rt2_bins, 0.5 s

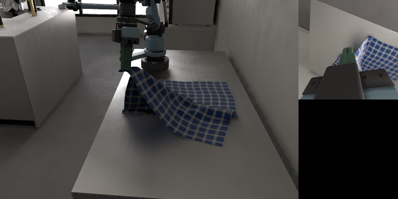R 366 -447 229, 15 -20 -97, -95 23 -20, 2. Camera 1011 -885 540, -67 56 -49, 64 77 0

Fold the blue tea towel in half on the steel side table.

0 94 149 162 148 131 74 254
